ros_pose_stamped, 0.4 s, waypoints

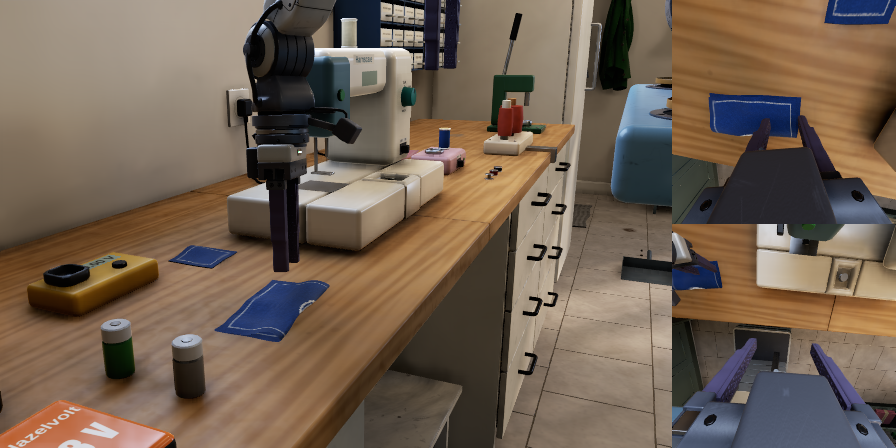R 605 -177 272, 0 0 -100, 0 -100 0, 80. L 721 66 43, -6 9 -99, 25 -96 -10, 40. Camera 357 694 285, 41 -87 -27, -90 -43 -1
right_pose: {position: {x: 0.6053, y: -0.1772, z: 0.2718}, orientation: {x: 1.000, y: 0.000, z: 0.000, w: 0.000}}
right_gripper: {position: 0.0800}
left_pose: {position: {x: 0.7213, y: 0.0658, z: 0.0431}, orientation: {x: -0.990, y: -0.127, z: 0.024, w: 0.048}}
left_gripper: {position: 0.0400}

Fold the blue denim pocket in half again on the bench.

right_pose: {position: {x: 0.6051, y: -0.1774, z: 0.2721}, orientation: {x: 1.000, y: 0.000, z: 0.000, w: 0.000}}
left_pose: {position: {x: 0.7174, y: 0.0593, z: 0.0365}, orientation: {x: -0.998, y: -0.054, z: 0.004, w: 0.033}}
